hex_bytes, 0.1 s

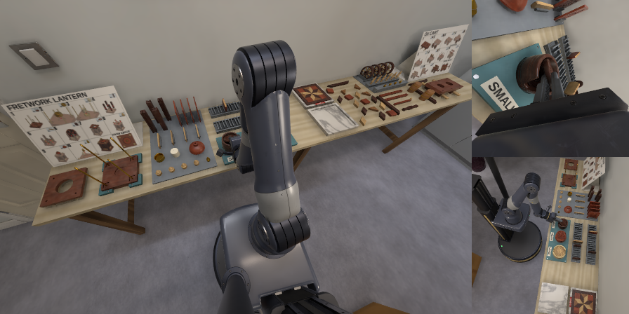R -21 602 480, -28 47 84, -15 -89 44, 8. Base. Head -12 57. Camera 1486, 0 84 54, 100 0 0

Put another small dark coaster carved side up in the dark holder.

7FF7E6810800800800FFF800800800800800
